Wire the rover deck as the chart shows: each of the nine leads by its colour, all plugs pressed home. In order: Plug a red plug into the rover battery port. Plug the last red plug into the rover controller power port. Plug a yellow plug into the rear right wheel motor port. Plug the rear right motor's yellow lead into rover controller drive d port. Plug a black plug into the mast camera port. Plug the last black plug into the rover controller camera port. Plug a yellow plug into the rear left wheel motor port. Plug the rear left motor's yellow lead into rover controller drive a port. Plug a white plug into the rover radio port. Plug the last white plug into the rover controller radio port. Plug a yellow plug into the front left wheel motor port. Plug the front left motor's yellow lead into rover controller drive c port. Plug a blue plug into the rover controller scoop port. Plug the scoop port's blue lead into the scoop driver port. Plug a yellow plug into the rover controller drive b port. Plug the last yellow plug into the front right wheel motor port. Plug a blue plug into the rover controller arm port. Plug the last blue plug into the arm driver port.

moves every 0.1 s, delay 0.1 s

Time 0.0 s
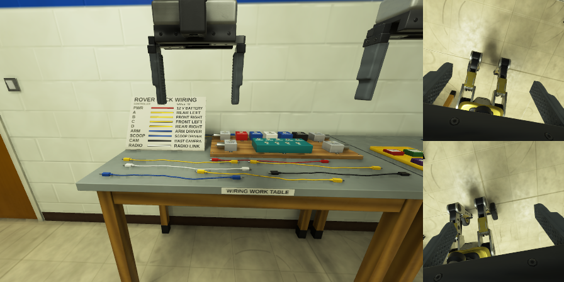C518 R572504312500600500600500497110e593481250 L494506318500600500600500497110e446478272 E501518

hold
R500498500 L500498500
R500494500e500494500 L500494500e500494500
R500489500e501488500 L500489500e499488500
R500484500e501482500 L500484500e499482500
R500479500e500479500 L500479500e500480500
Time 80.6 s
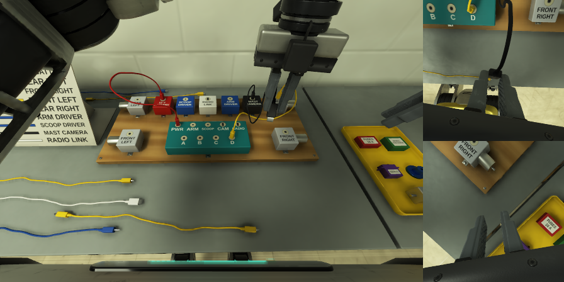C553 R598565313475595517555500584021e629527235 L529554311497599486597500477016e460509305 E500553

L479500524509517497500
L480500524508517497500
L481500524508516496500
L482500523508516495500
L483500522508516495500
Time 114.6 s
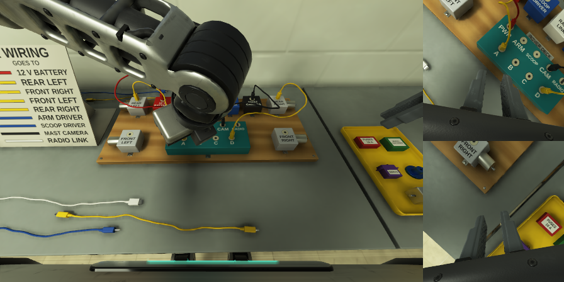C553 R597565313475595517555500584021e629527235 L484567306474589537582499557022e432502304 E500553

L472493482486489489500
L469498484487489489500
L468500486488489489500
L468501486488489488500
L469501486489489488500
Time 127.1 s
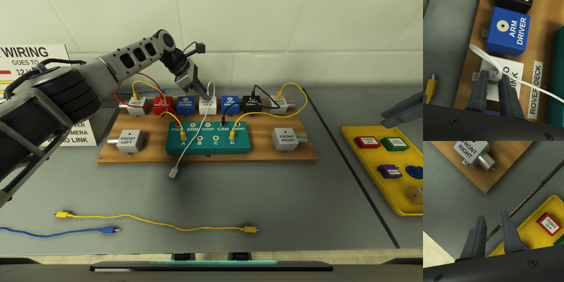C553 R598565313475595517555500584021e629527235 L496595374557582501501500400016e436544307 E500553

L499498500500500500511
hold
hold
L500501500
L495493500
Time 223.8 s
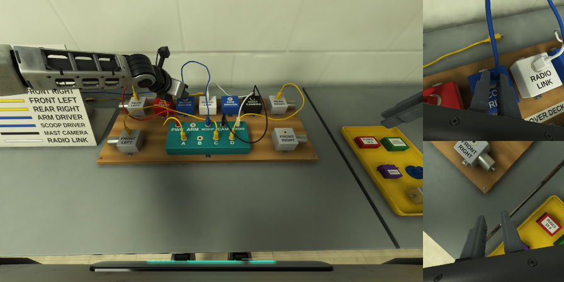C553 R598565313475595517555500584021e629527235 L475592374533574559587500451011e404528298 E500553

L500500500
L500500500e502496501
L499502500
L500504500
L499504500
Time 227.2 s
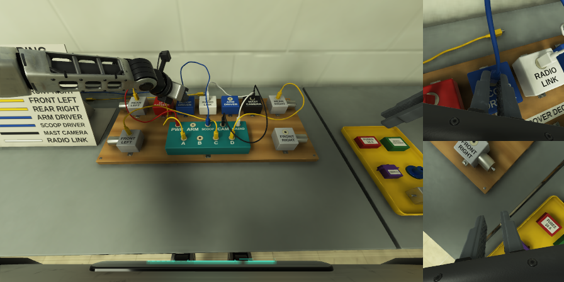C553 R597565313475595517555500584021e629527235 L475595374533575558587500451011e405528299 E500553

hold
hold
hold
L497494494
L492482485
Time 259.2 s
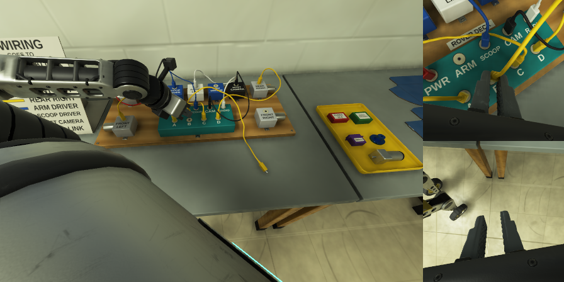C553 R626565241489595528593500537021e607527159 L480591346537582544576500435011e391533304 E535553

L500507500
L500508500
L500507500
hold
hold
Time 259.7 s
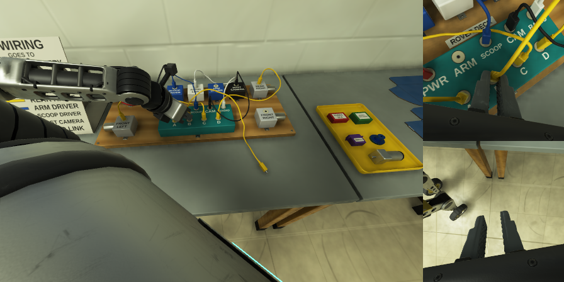C553 R626565241489595528593500537021e607527160 L480594346537582544576500435011e392533305 E535553

L500507500
L501510500
L501513500e503494509
L501513500
L500511500
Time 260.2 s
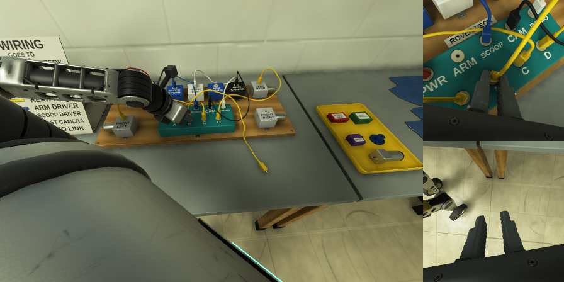C553 R626565241489595528593500537021e607527160 L480595347538581545576501435011e392532306 E535553

hold
hold
L500505500
L500500499
L500499499
hold
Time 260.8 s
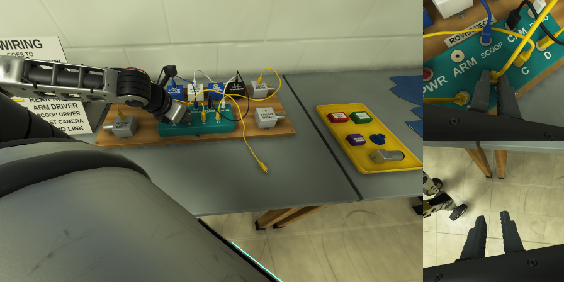C553 R626565241489595528593500537021e607527159 L480595346538582544576500435011e392531305 E535553

hold
hold
L500499499500500500511
hold
L500496500
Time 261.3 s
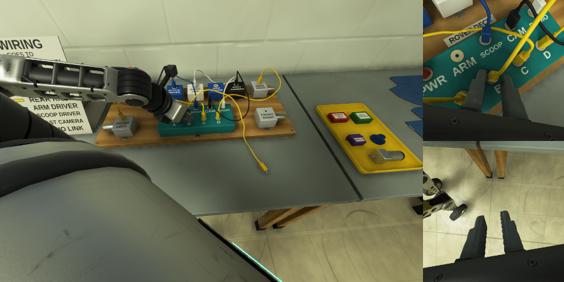C553 R626565241489595528593500537021e607527159 L480595346537582544576500435022e392531306 E535553

L500482501
L500466501500499500500
L499455500498497502500
L499450500496496504500
L498450500492493506500
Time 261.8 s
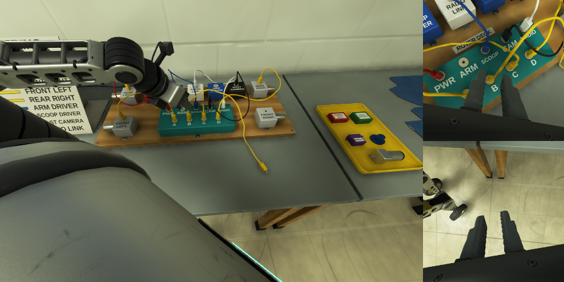C553 R626565241489595528593500537021e607527160 L480579346535583543578500437022e391531304 E535553

L497451500489489507500
L498452499488487508500
L500452497487487508500
L504452494487487507500e531471529
L510455491487487507500
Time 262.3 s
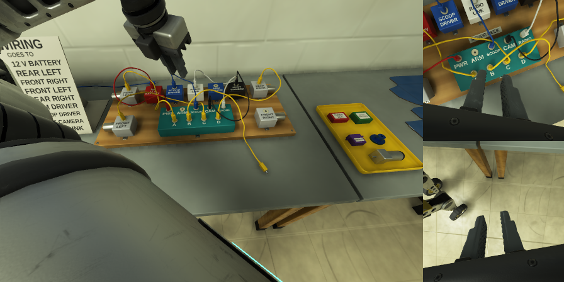C553 R626565241489595528593500537021e607527159 L479552345516594530589499454022e401524317 E535553

L521464488486487506500
L532475484486488505500
L539487481486488505500
L543496479486487504500
L546501479486487503500e545482513
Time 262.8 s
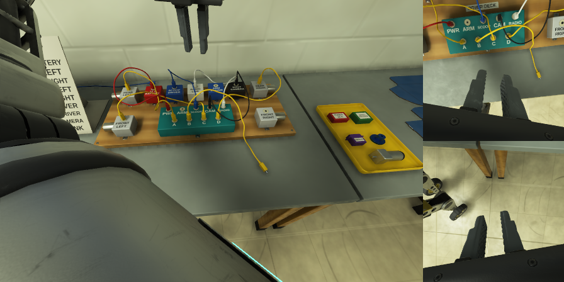C553 R626565241489595528593500537021e607527159 L494538336501600506597500476022e423508330 E535553

L547505479486488502500
L544514480486488501500
L539526482485488500500
L529538486485487499500
L519546490486487499500
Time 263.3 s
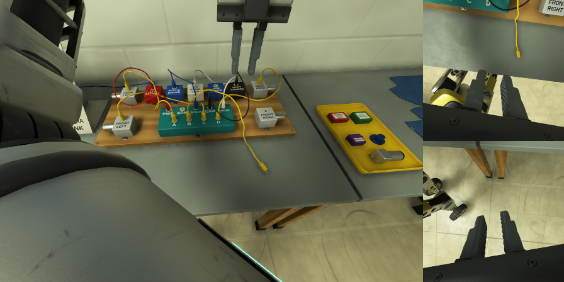C553 R626565241489595528593500537021e607527159 L517546326499598479600501499022e445504336 E535553

L514550493486488498500e500527507
L513550494486488497500e499528506
L513550495486487496500e499529505
L514550496486487496500e500531504
Re500502500 L516549496486488496500e501531502
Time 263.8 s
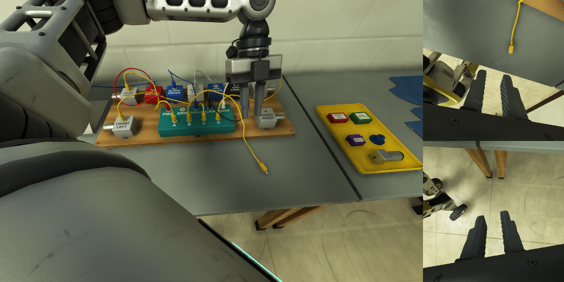C553 R626566241489595528593500537021e607527159 L525573322510589455597500523022e448519340 E535553

L517548496486488495500e504530501
L517546496487488495500e504531500
L516541497490489495500
L512533494494494496500
L507524492498498498500
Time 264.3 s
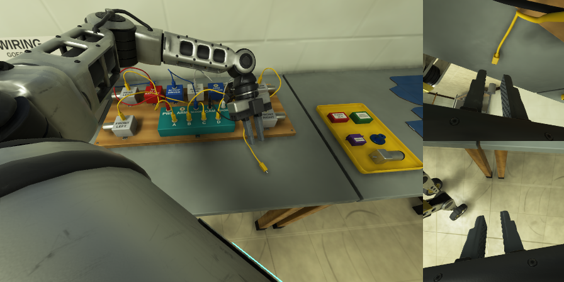C553 R626565241489595528593500537021e607527159 L534597320528575440591501542022e450535340 E535553

L503513494
hold
hold
hold
L506505489500499500500
L511511479500497500500
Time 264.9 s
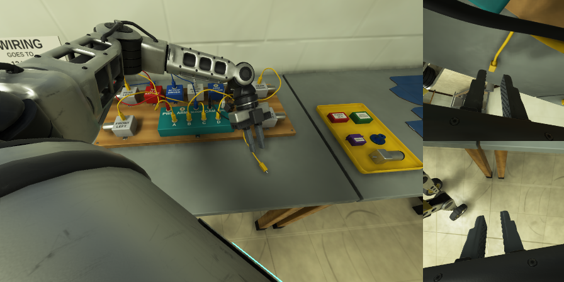C553 R626565241489595528593500537021e607527159 L535601317529574439590500543022e451539340 E535553

L511515477
L508515482500498500500
L506513488
L503510494
L501506498
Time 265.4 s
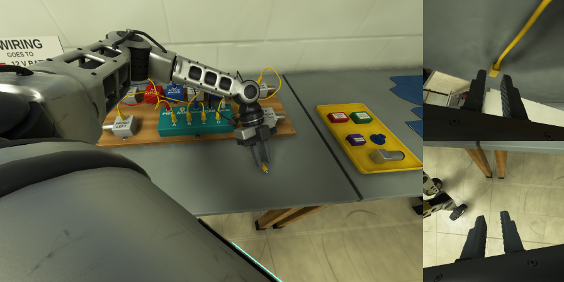C553 R626565241489595528593500537021e607527159 L540608308531574440589500546022e455543339 E535553

hold
hold
L500500500500500500478
hold
hold
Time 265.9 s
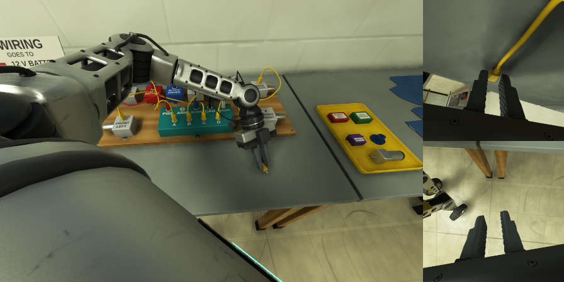C553 R626565241489595528593500537021e607527159 L540610307531574440589500546011e456543339 E535553

hold
hold
L500504500
L500508500
L500509500
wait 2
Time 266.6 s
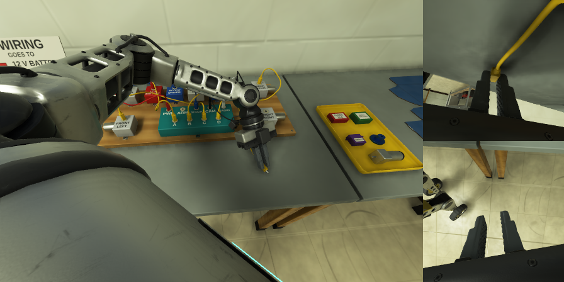C553 R626565241489595528593500537021e607527160 L541610308531574440589500546011e456544339 E535553

L498494504504500503500e500488502
L497479508508499505500e500473505
L499463509512499506500
L499459509514499508500
L500457511516499508500
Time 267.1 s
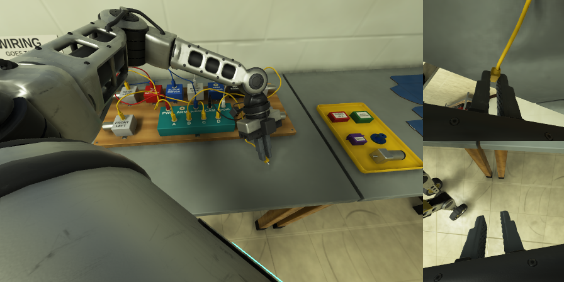C553 R626564241489595528593500537021e607527160 L540599310526583451588500547011e456534341 E535553

L500458510516499509500
L500457510516499509500
L500457510516498509500e515459493
L500457510516498509500e516459490
L501458511516499510500e517463488
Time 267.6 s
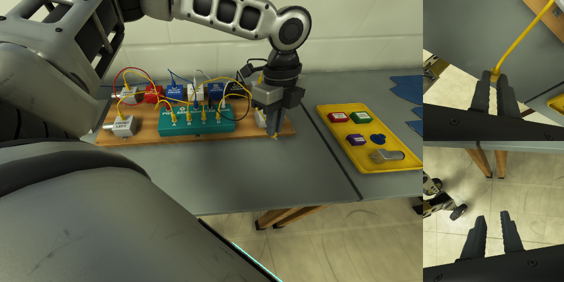C553 R626565241489595528593500537021e607527159 L539576316513597479587500550011e461513339 E535553

L502459514515499510500e518467486
L504460520515499509500
L507468529516499509500
L510477537516498510500
L512488543516498510500
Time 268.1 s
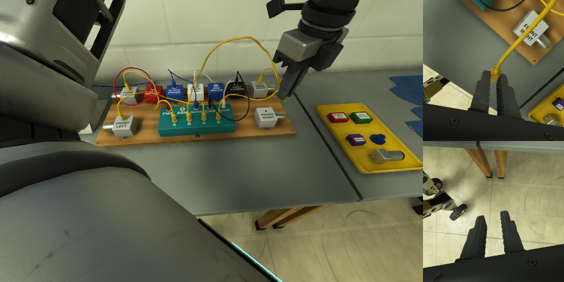C553 R626565241489595528593500537021e607527160 L542556328495600508586500552011e472496332 E535553

L513497545516499510500
L513508543516499510500e533504488
L512518539516499509500e533509489
L509528531516499509500
L505536523515499510500
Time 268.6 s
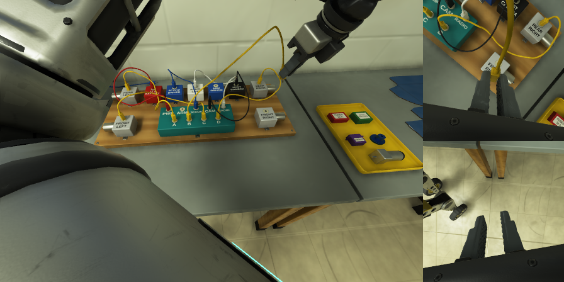C553 R626565241489595528593500537021e607527160 L548559350477591535584500555011e488497325 E535553

L502541515515499510500
L501543509516499510500
L500542505515500509500
L500539503513500508500
L500533502507500505500e515530495
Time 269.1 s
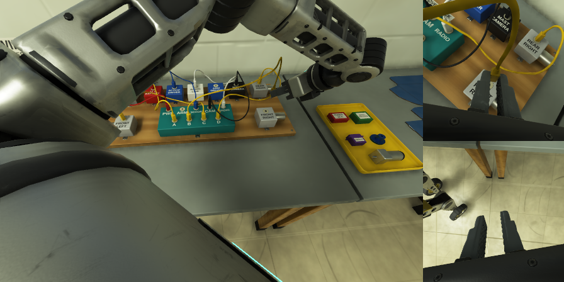C553 R626565241489595528593500537021e607527160 L549580356461572558583500556011e503510320 E535553

L500526500502500502500e505526501
L499515500
hold
hold
hold
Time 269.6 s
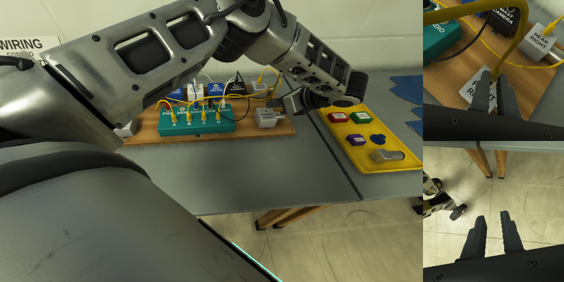C553 R626565241489595528593500537021e607527159 L549589356458568560582500557011e507520320 E535553

hold
L501505500
L502509499
L501509499
L500507500
L500507500e499510502
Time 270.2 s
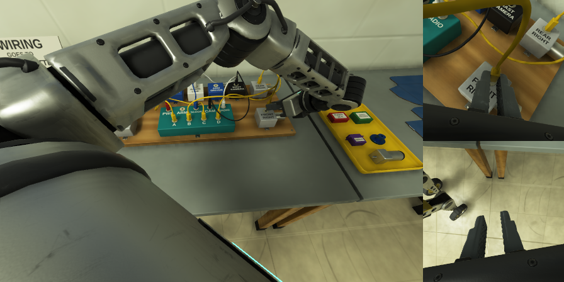C553 R626565241489595528593500537021e607527159 L550592356458568560583500557011e508523319 E535553

L500508500e499511502
Le499507502
hold
hold
hold
